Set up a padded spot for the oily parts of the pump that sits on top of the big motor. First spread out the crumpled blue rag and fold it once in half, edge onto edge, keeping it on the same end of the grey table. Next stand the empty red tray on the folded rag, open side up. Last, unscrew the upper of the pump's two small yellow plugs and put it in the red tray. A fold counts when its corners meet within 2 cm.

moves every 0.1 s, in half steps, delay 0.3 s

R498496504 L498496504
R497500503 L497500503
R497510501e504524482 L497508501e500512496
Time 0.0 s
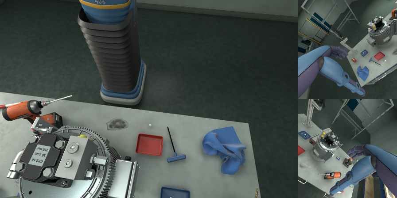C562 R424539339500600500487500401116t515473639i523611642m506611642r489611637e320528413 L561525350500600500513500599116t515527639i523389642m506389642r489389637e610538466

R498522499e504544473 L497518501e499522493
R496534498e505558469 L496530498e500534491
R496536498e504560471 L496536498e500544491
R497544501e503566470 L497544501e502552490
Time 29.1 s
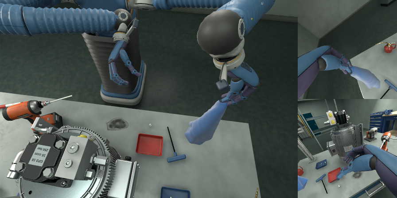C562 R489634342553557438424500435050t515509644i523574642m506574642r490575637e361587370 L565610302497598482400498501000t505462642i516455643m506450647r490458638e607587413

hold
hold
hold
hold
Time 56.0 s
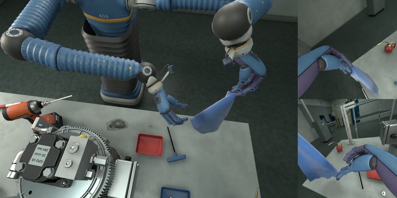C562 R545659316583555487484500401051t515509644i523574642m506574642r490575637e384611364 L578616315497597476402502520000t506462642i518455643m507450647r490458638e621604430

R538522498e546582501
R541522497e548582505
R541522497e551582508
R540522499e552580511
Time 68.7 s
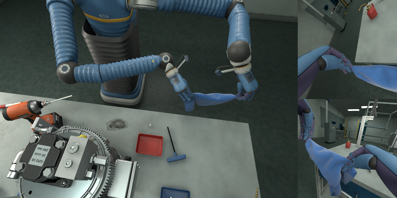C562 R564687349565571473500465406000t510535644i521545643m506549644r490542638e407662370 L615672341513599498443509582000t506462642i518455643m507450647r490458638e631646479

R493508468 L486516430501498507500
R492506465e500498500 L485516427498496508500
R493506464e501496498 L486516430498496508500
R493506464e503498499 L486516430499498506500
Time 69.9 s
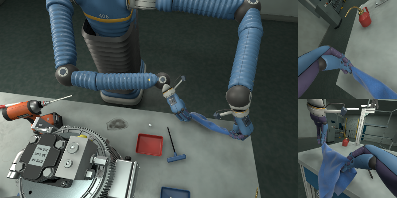C562 R561697327565571473500465406000t510535644i521545643m506549644r490542638e402668371 L605689301500600500439500579000t506462642i518455643m507450647r490458638e626621439

R491508467e508504502 L483524455e478510443
R492506470e508504502 L485526460e478510448
R493504477e508502502 L486518467
R495500487 L490506482
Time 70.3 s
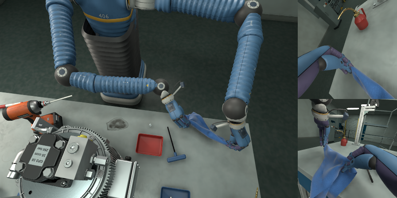C562 R559700318565571473500465406000t510535644i521545643m506549644r490542638e401668371 L602696289500600500439500579000t506462642i518455643m507450647r490458638e622618427

hold
L499494502
hold
hold
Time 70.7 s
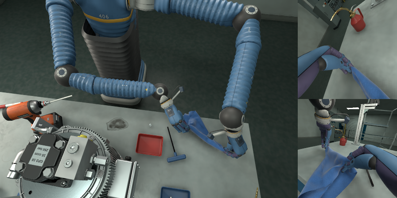C562 R558702314566571473500465406000t510535644i521545643m506549644r490542638e401668371 L600700283500600500439500579000t506462642i518455643m507450647r490458638e618619420

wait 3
R501494503
hold
L499496502
hold
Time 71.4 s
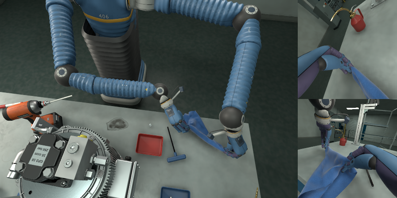C562 R558701314565571473500465406000t510535644i521545643m506549644r490542638e401668371 L600700283500600500439500579000t506462642i518455643m507450647r490458638e618619420

hold
L499494502
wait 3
Rt506526496i498485492m500489494r500502500
Rt505509500i501499496m500500496r499511500
Rt504489501i501515499m500512498r500519501
Rt504482500i501519499m500515498r500515500
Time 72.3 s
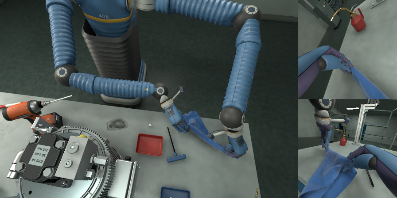C562 R558701314566571473500465406000t510535644i521545643m506549644r490542638e401668371 L600700283500600500439500579000t506462642i518455643m507450647r490458638e618619420

Rt503478500i500519500m500513500r501511499
Rt501490500i500508500m500506500r500507499
Rm500501500
Rt500501500
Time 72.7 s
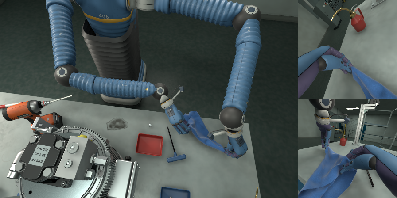C562 R558701314566571473500465406024t515523644i523561642m506562642r489560638e401668371 L600700283500600500439500579000t506462642i518455643m507450647r490458638e618619420

Rt500504500i500499500m500499500r500498500
Rt500510500i499496499m500497499r500495500
Rt500514501i499494499m500496499
Rt500509500m500496499r500496500
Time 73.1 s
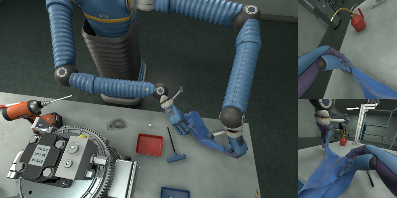C562 R558701314566571473500465406033t515517645i523565642m506565642r489565637e401668371 L600700283500600500439500579000t506462642i518455643m507450647r490458638e618619420

Rt500503500i500497500m500496500r500496500
Rt500499499r500495500
R494486504t500498500m500498501r500496500
R488468508i500499501m500498501r500497500
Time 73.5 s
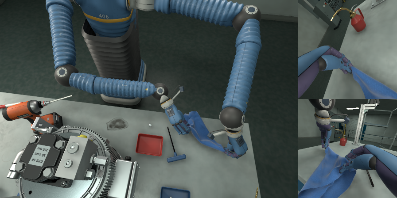C562 R558701314566571473500465406015t515530645i522560641m506561641r489560637e401668371 L600700283500600500439500579000t506462642i518455643m507450647r490458638e618619420

R483450512r500498500e491480491
R481442518t500499500m500499500r500498500e487472490
R486450525494498504500
R497466530484494510500i501500500
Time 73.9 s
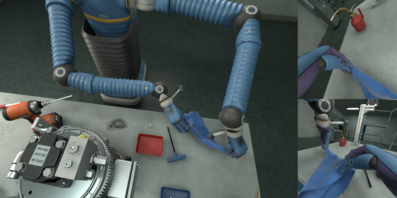C562 R557698315566571473500465406015t515528645i522559642m506558642r489555637e400667370 L600700283500600500439500579000t506462642i518455643m507450647r490458638e618619420

R509486537478490519500t500496499i501501500m500502500r500507500
R517494545476490520500t500492500i500505500m500506500r500510500e524506505
R521498549473490521500t500491500i500507500m500507500r500511500e529530513
R520504551471488520500i500505500e530538516
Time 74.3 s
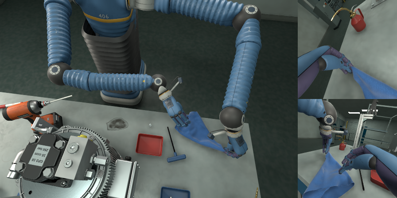C562 R555690319563572470504458409015t515527645i523558642m506557642r490553637e397661368 L600700283500600500439500579000t506462642i518455643m507450647r490458638e618619420

R521500549471488520500e528534515
R521502549471488520500e530534516
R523502550473490521500e532534517
R521502549473490521500e529532518
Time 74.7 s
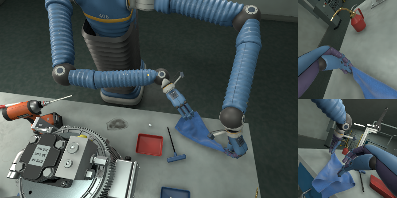C562 R559690329554573460519442420032t515518645i523565642m506564642r489565637e400664369 L600700283500600500439500579000t506462642i518455643m507450647r490458638e618619420

R519506546474490519500e527536519
R518508537475490517500e524538520
R517516525481492513500e521548525
R515530516e522564534
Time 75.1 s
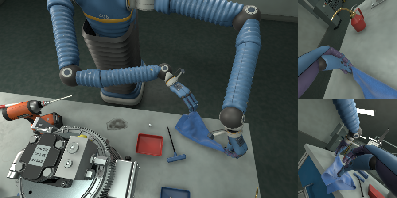C562 R563691338547572449534432435032t515518645i523565642m506565642r489566637e405671372 L600700283500600500439500579000t506462642i518455643m507450647r490458638e618619420

R515538507497498501500e522562534
R513538500
R508526497
hold
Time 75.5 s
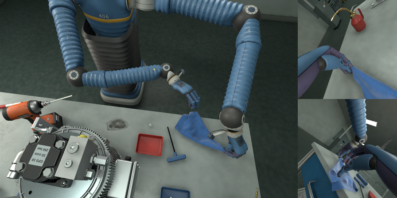C562 R567697343544570443542428445032t515518645i523565642m506565642r489566637e409680377 L600700283500600500439500579000t506462642i518455643m507450647r490458638e618619420

R499500502
hold
hold
R497500501489500491500e505538522
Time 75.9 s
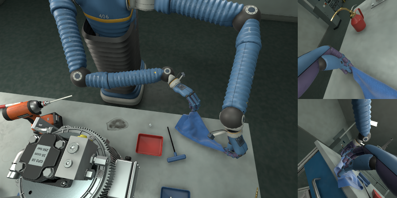C562 R569702342544569443542428445032t515518645i523565642m506565642r489566637e411686380 L600700283500600500439500579000t506462642i518455643m507450647r490458638e618619420

R498504499479500484500e502574543
R498510499474500479500
R501506498474500479500
R503504493480500486500
R508502486490500493500
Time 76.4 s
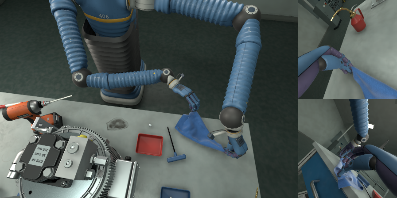C562 R569702341548563438538422450032t515518645i523565642m506565642r489566637e410693384 L600700283500600500439500579000t506462642i518455643m507450647r490458638e618619420

R509500480
R509496480
R507494479
R508494482e518488499
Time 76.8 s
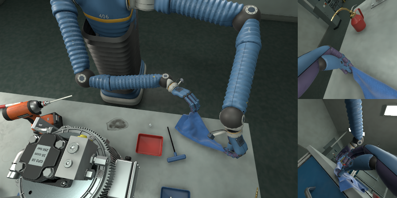C562 R570703340553549431530413461032t515518645i523565642m506565642r489566637e411700389 L600700283500600500439500579000t506462642i518455643m507450647r490458638e618619420

R507494481e519488498
R506492483e518490499
R502494490
hold
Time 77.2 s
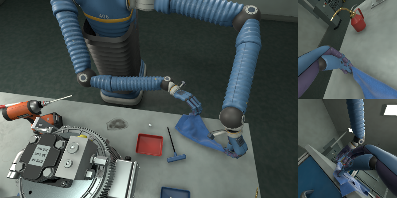C562 R573703334553549431530413461032t515518645i523565642m506565642r489566637e413698389 L600700283500600500439500579000t506462642i518455643m507450647r490458638e618619420

R498496499t499501500
Rt498501500
hold
hold
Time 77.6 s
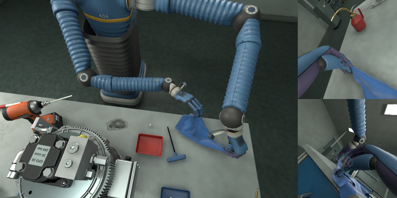C562 R574703332553549431530413461032t516518645i523565642m506565642r489566637e414697388 L600700283500600500439500579000t506462642i518455643m507450647r490458638e618619420

hold
Rt499503500i500497500m500497500r500497500
R498498499t499505500i500495500m500495500r500495500
R497500501m500495500
R499500502t499504500i500495500m500495500r500495500
R499500502t499504500i500495500m500495500r500495500
R499500502t500504500i500495500m500495500r500495500
Rt500504499i500495500m500495500r500495500
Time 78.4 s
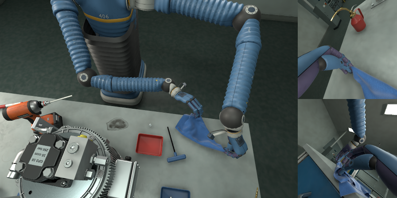C562 R573703332553549431530413461022t515523645i523560642m506560642r489561637e414697388 L600700283500600500439500579000t506462642i518455643m507450647r490458638e618619420

R499498502t500503499i500495500m500495500r500495500
R498498504t500504499i500495500m500495500r500495500
R498498504t500505500i500495500m500495500r500495500
Rt499505499i500495500m500495500r500495500
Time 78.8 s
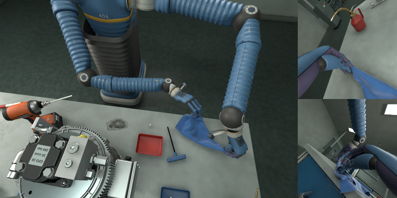C562 R573704332553549431530413461011t515528644i523554642m506554642r489555637e414698389 L600700283500600500439500579000t506462642i518455643m507450647r490458638e618619420

Rt499505499i500495500m500495500r500495500
Ri500494500m500495500r500495500
Rt500501500i499493499m500494499r500495500
Rt501512499i498493496m500496497
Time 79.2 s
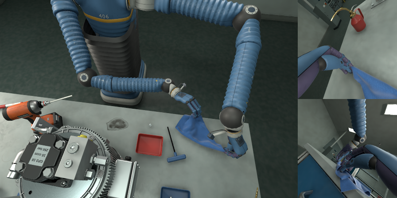C562 R573705332553549431530413461000t515534644i523548642m506548642r489549637e414698389 L600700283500600500439500579000t506462642i518455643m507450647r490458638e618619420

Rt502525496i496488493m500493495
Rt503535493i495484491m499491494
hold
Rt503533493
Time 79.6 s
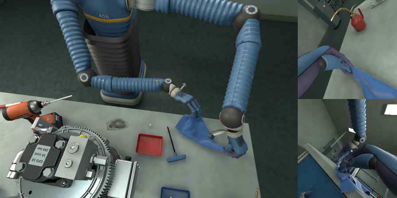C562 R573705332553549431530413461000t515533644i524545643m506545643r489543638e414698389 L600700283500600500439500579000t506462642i518455643m507450647r490458638e618619420

Rm500488494
Rt504532493
hold
hold
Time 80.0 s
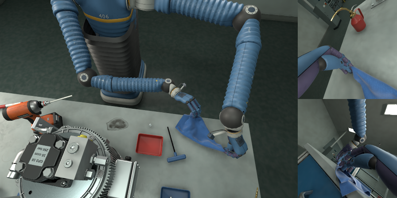C562 R573705332553549431530413461000t514538643i526543642m505547643r489542637e414698389 L600700283500600500439500579000t506462642i518455643m507450647r490458638e618619420

Rt504532493
hold
hold
hold
hold
hold
Rt504532493
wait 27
Rt504532493
hold
hold
hold
hold
hold
hold
hold
hold
hold
hold
hold
hold
hold
hold
hold
hold
hold
Rm500487494
hold
hold
Ri492485493
hold
hold
Ri493485492
Ri494485491
Ri497483490
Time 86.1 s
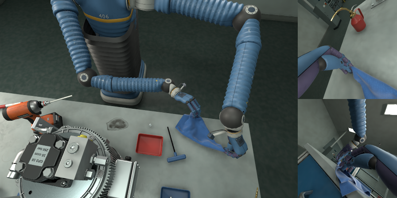C562 R573704332553549431530413461000t514538643i525543643m507547643r489542637e414698389 L600700283500600500439500579000t506462642i518455643m507450647r490458638e618619420

hold
Ri497483491m498484492
hold
hold
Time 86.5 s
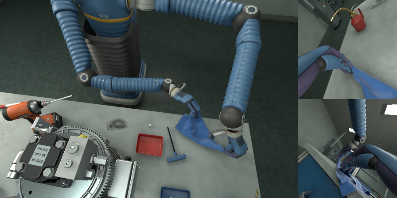C562 R573705332553549431530413461000t510538643i520544643m507550645r489542637e414698389 L600700283500600500439500579000t506462642i518455643m507450647r490458638e618619420

hold
Rt507532493
Rm500483491
hold
Rt507532493
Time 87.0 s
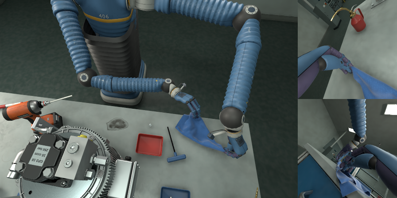C562 R573705332553549431530413461000t510539642i523541641m506550646r489542637e414698389 L600700283500600500439500579000t506462642i518455643m507450647r490458638e618619420

hold
Rm497482491
hold
hold
hold
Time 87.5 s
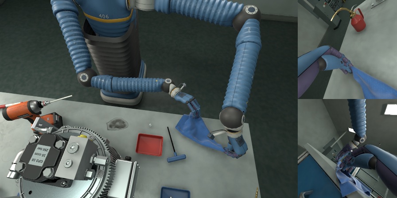C562 R573705332553549431530413461000t511540643i524540641m508550646r489542637e414698389 L600700283500600500439500579000t506462642i518455643m507450647r490458638e618619420

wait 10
R496478505506500496500 L504478511500502496500
R491456509514500493500e502494496 L509458519500504491500
R488436512520502489500e499488493 L515438529501506487500
R485426513525502489500e499482488 L519430535502508486500
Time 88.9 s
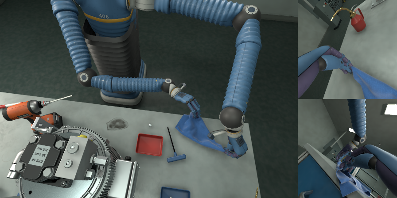C562 R573704332553549431530413461000t510540642i523539641m506551646r489542637e414698389 L600700283500600500439500579000t506462642i518455643m507450647r490458638e618619420

R485420513527500488500e495458472 L520424538501508483500
R485418513528500487500e494430455 L519426540502508481500
R486418516528502487500e492412450 L519428544504508482500
R485422517528502487500e495408454 L521430549504510482500
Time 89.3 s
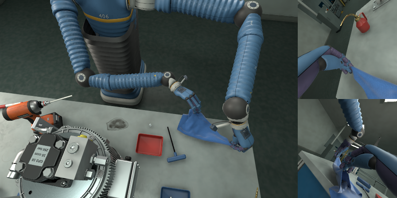C562 R571692335557555439523418447000t510540642i523539641m506551646r489542637e412696387 L605688289510600500443505582000t506462642i518455643m507450647r490458638e621619426

R487432518527502490500i495488494e497418463 L521434556504510482500
R490446517525504494500e504430473 L520442562504510482500
R492456516525506494500e507438479 L517450567506510483500
R492460516522506495500i496492495e508440482 L517456574507510485500
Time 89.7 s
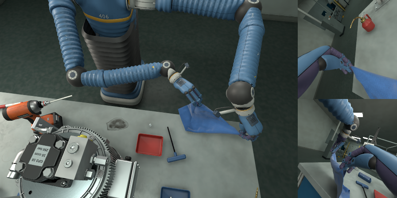C562 R569676338562561451515429431000t510540642i523538640m506551646r489542637e409679377 L610673299523597501450511586000t506462642i518455643m507450647r490458638e625620436

R491460516520506494500e508440484 L516458576507512485500
R491462516522506495500e507438485 L517460578506512483500
R491464516521506497500e506440487 L517462578506510483500
R492464518521506497500e508438488 L516462576507510485500
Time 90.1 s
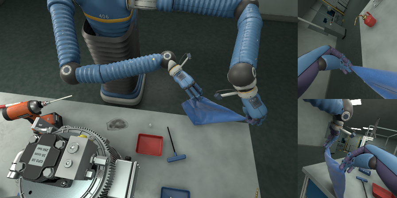C562 R567668342564566459509441419000t511540642i523535639m507551646r489542637e409665371 L615663313535594502458514590000t506462642i518455643m507450647r490458638e629625448

R492464518520506496500e507440490 L517464574507510485500
R492466516520504496500t507531493e506442492 L516464571505508485500
R494470513517504497500e503452495 L512470560506506487500
R494478508512504497500e503466497 L507478543504506491500
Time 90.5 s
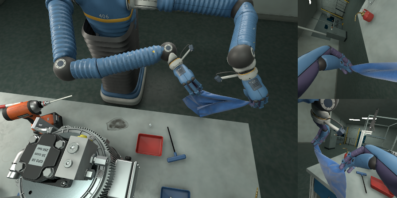C562 R566661345564569467503455411000t511541642i523535639m507551646r489542637e408652368 L619656329546589502468514594000t506462642i518455643m507450647r490458638e631633462

R496486505e509480500 L503488521
L500494509
hold
hold
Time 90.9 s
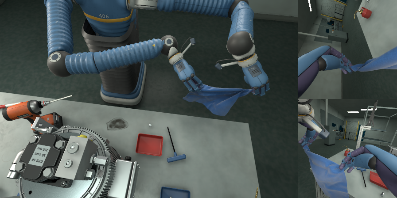C562 R565657348566570473499464407000t511541642i523535639m507551646r489542637e408641366 L622651340553585502474514595000t507462642i518455643m507450647r490458638e631639472

hold
hold
hold
R497496503
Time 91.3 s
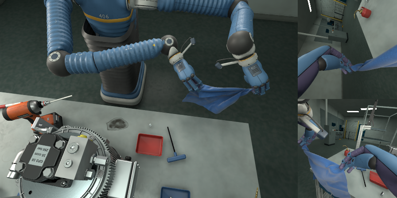C562 R565657348565571473500464407000t511541642i523535639m507551646r489542637e408640366 L622651340553585502474514595000t507462642i518455643m507450647r490458638e631640473

hold
L497496501
hold
hold
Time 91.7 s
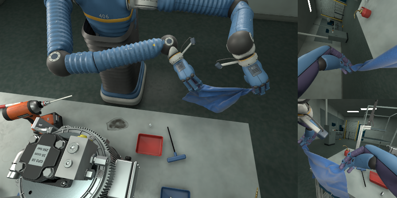C562 R565657348565571473500464407000t511541642i523535639m507551646r489542637e408640366 L622651340553585502474514595000t507462642i518455643m507450647r490458638e631640473

hold
hold
hold
hold
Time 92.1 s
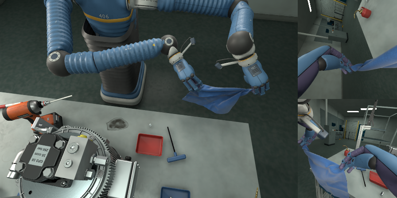C562 R565657348565571473499464407000t511541642i523535639m507551646r489542637e408640366 L622651340553585502474514595000t507462642i518455643m507450647r490458638e631640472

hold
hold
hold
hold
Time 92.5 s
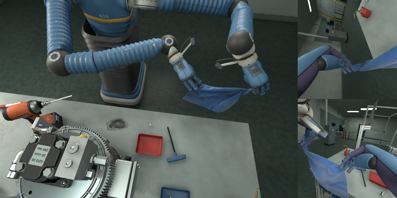C562 R565657348565571473499464407000t511541642i523535639m507551646r489542637e408640366 L622651340553585502474514595000t507462642i518455643m507450647r490458638e631640472

hold
hold
hold
hold
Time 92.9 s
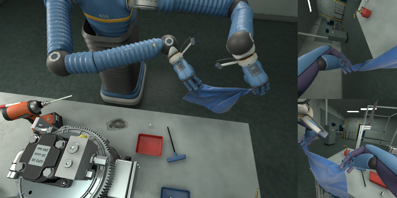C562 R565657348565571473499464407000t511541642i523535639m507551646r489542637e408640366 L622651340553585502474514595000t507462642i518455643m507450647r490458638e631640472

hold
hold
hold
hold
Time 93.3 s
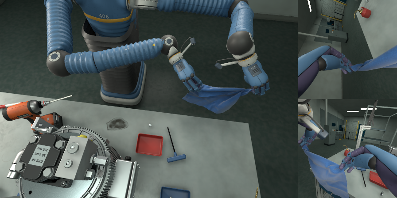C562 R565657348565571473499464407000t511541642i523535639m507551646r489542637e408640366 L622651340553585502474514595000t507462642i518455643m507450647r490458638e631640472

hold
hold
hold
hold
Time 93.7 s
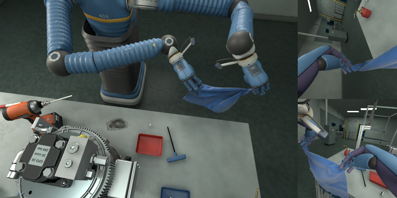C562 R565657348565571473499464407000t511541642i523535639m507551646r489542637e408640366 L622651340553585502474514595000t507462642i518455643m507450647r490458638e631640472

hold
hold
hold
hold
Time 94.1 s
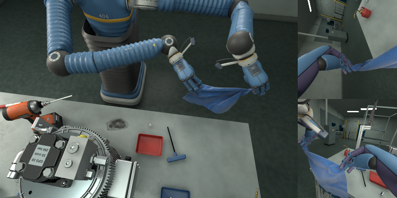C562 R565657348565571473499464407000t511541642i523535639m507551646r489542637e408640366 L622651340553585502474514595000t507462642i518455643m507450647r490458638e631640472

hold
hold
hold
hold
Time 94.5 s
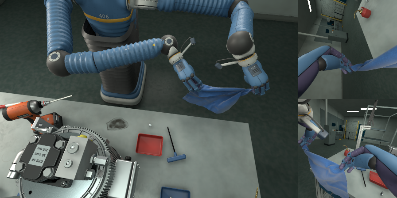C562 R565657348565571473499464407000t511541642i523535639m507551646r489542637e408640366 L622651340553585502474514595000t507462642i518455643m507450647r490458638e631640472

hold
hold
hold
hold
